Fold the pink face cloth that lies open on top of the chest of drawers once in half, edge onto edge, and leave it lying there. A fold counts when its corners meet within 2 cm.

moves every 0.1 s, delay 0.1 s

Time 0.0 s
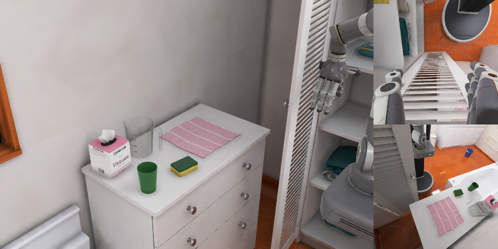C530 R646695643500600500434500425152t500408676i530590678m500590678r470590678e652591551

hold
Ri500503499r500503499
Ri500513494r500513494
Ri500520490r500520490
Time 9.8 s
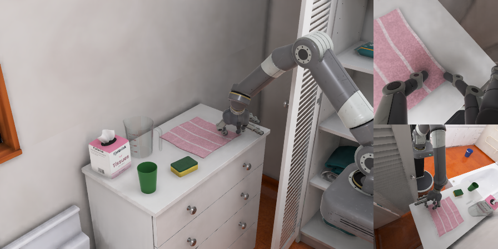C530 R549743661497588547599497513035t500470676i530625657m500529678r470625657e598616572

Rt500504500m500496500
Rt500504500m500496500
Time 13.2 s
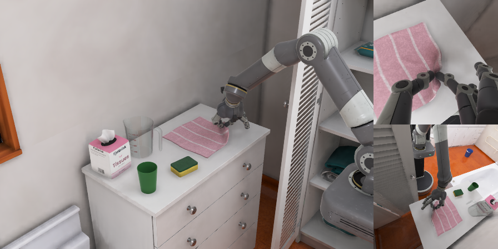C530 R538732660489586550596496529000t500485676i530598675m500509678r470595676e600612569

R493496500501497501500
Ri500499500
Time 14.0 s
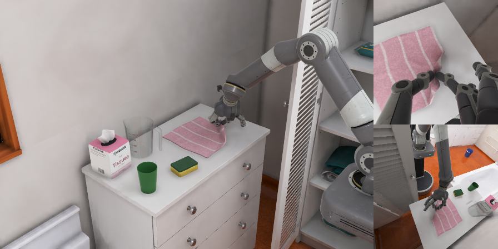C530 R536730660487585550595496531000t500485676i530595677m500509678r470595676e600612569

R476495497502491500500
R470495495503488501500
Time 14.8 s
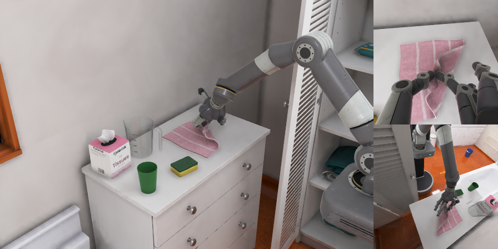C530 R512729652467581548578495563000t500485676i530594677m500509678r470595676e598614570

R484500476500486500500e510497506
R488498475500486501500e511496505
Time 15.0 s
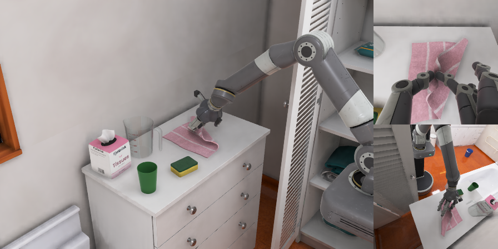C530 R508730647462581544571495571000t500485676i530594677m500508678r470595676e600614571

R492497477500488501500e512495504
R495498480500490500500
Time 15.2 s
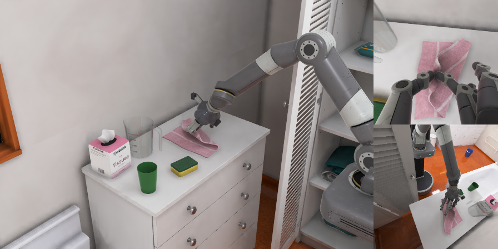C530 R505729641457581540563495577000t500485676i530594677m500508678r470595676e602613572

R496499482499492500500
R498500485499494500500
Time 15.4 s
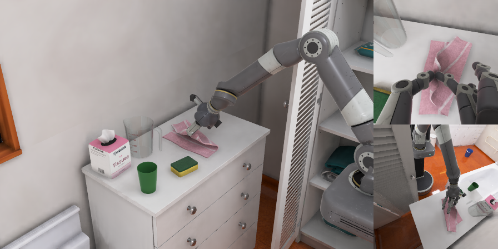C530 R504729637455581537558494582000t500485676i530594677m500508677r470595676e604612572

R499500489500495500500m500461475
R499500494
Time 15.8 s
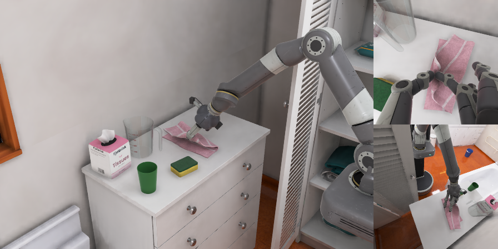C530 R503729633453581535553494585000t500485676i530594677m500508677r470595676e605612572

hold
hold
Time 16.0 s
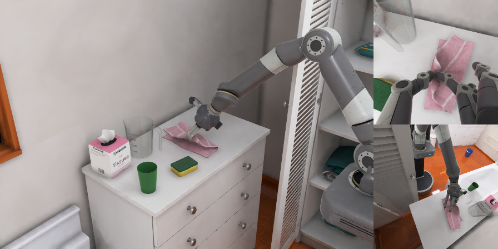C530 R503729633453581535553495585000t500485676i530594677m500508677r470595676e605612573

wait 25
R499500497
R499500494
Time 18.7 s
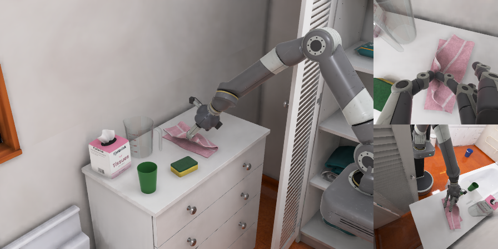C530 R503729633453581535553495585000t500485676i530594677m500508677r470595676e605612572

R498500493
R499499495
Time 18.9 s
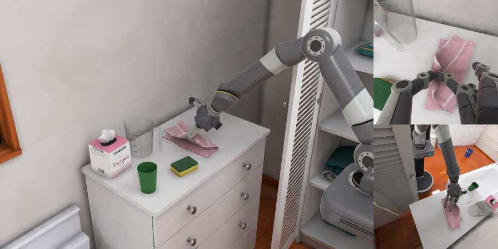C530 R503729632453581535553495585000t500485676i530594677m500508677r470595676e604611571

R504498498499501500500
R508497500499502500500
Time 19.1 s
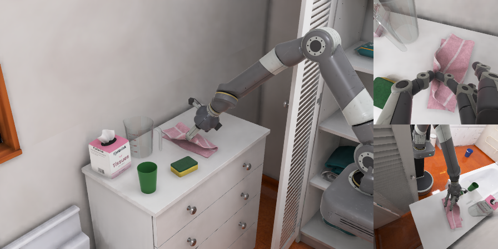C530 R503728631453581535553495584000t500485676i530594677m500508677r470595676e604611571

R512497502499503499500
R514496503499504498500
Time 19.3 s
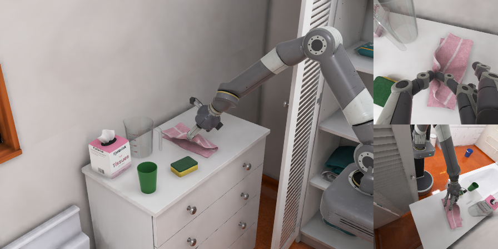C530 R505728631454581535555495583000t500485676i530594677m500508678r470595676e605609570

R517495506499507498500
R519496508499509498500
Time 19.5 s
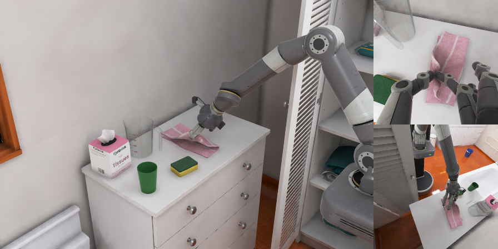C530 R508727632456582536558495581000t500485676i530594677m500508678r470595676e607608568

R520499511499511498500
R520500515499513498500
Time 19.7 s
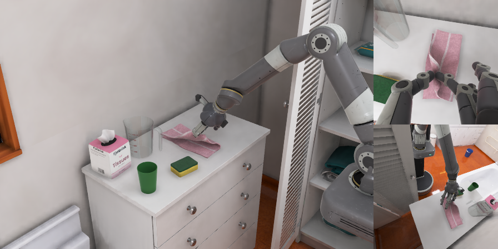C530 R513726634460583538564495577000t500485676i530594677m500508678r470595676e606607566

R520504516498514498500
R519508513498513498500
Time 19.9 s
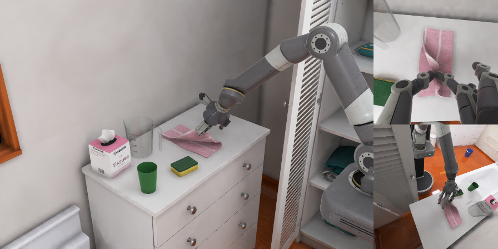C530 R518726637465584541571495570000t500485676i530594677m500508678r470595676e606607565

R516513506498511498500
R510515497498508498500e491504497
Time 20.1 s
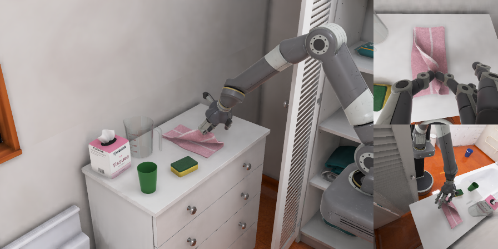C530 R522729640470585543578496563000t500486676i530594677m500508678r470595676e604607565

R504514491499505498500e491503496
R500511489
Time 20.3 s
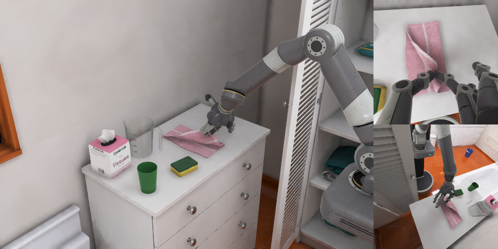C530 R524732639474586543581495559000t500486676i530594677m500508678r470595676e602608564

R497507489500501499500
R498505491
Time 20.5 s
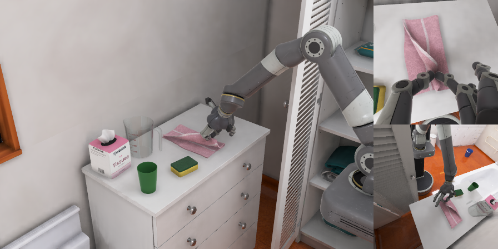C530 R523734636475587543581495558000t500486676i530594677m500508678r470595676e600609563

hold
R500501499
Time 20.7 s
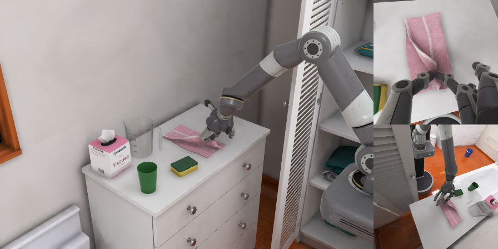C530 R523735634475587543582495558000t500486676i530594677m500508678r470595676e599609562

hold
hold
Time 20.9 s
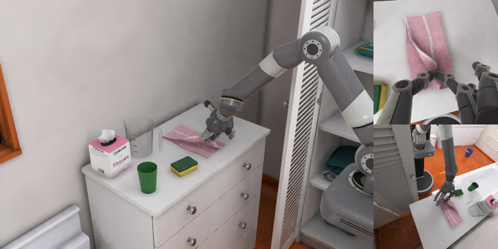C530 R523735634475587543582495558000t500486676i530594677m500508678r470595676e599609562

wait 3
Rt500522489i500504498m500467480r500503498
Rt500503496i500516491m500492493r500515492
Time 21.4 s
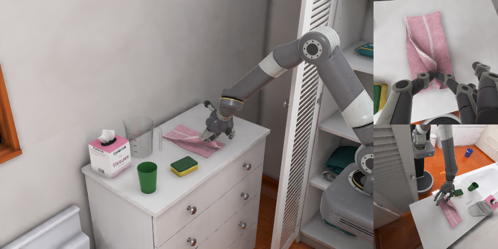C530 R523735634475587543582495558000t500485676i530595676m500508678r470595676e599609562

Rt500483500i500523486m500519500r500517490
Rt500477501i500517489m500527501r500522486
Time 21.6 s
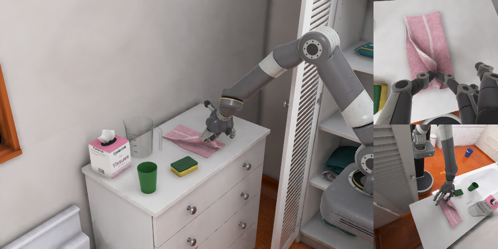C530 R523735634475587543582495558005t500483674i530608669m500511676r470607670e599609562

Rt500476501i500515488m500529502r500518487
Rt500487501i500510492m500515501
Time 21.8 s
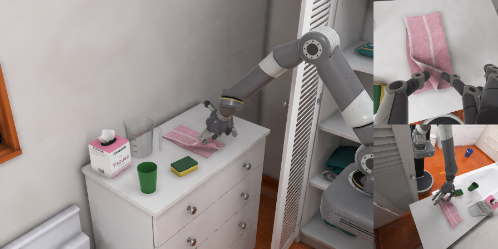C530 R523735634475587543582495558042t500467676i530617663m500532678r470619661e599609562

Rt500495500m500504500
hold
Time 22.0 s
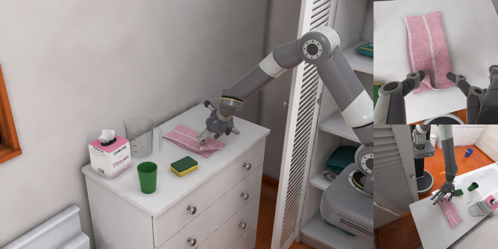C530 R523735634475587543582495558051t500462676i530624657m500537678r470624658e599609562

R500492500
R500479500
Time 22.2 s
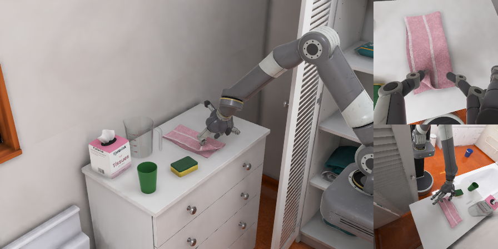C530 R523734634475587543582495557051t500462676i530624657m500536678r470624657e600608562

R499467501501499501500
R498460501503498502500
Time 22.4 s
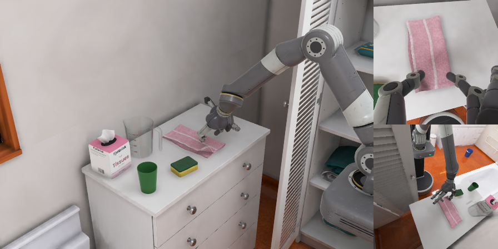C530 R523727635474586544581495558051t500462676i530624657m500536678r470624657e604605561

R497459502504497503500
R497460502504496504500
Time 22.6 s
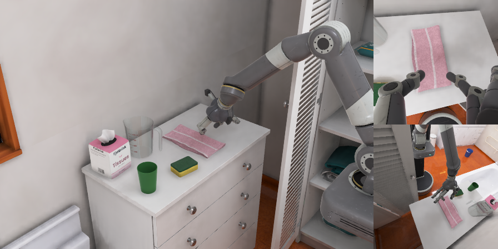C530 R522718635472584546580495560051t500462676i530624657m500536678r470624657e608602557

R497465504505495504500
R496471504505495504500
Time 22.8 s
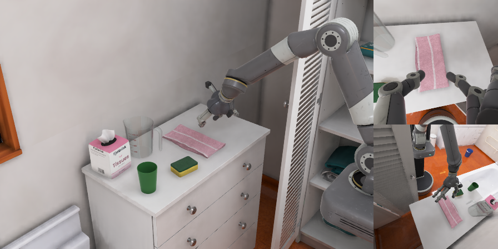C530 R521710636467581548578495562051t500462676i530624657m500536678r470624657e612599555

R497482502503497503500
R499492501
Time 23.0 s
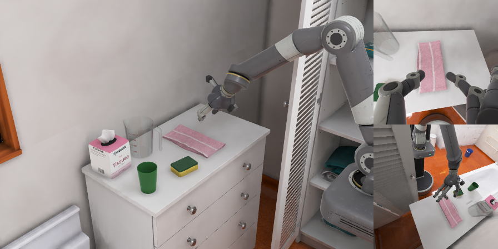C530 R520705636464579549576495564051t500462676i530624657m500536678r470624657e614598554

hold
hold
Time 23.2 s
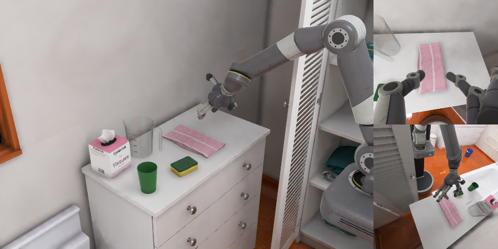C530 R520705636464579549576495564051t500462676i530624657m500536678r470624657e614598554

hold
hold
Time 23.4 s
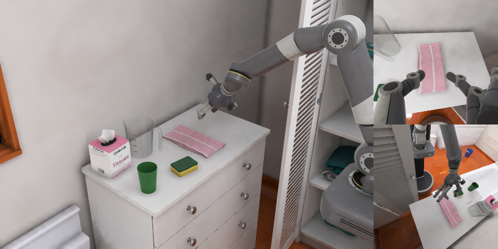C530 R520705636464579549576495564051t500462676i530624657m500536678r470624657e614598554

hold
hold
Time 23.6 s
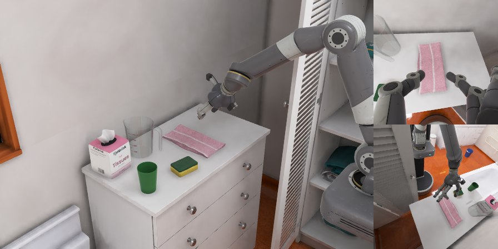C530 R520705636464579549576495564051t500462676i530624657m500536678r470624657e614598554

hold
hold
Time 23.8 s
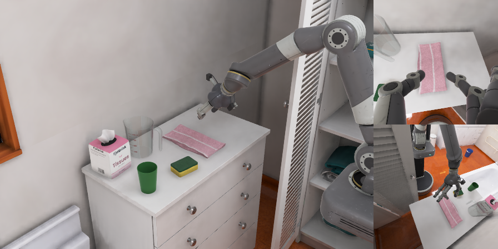C530 R520705636464579549576495564051t500462676i530624657m500536678r470624657e614598554

done
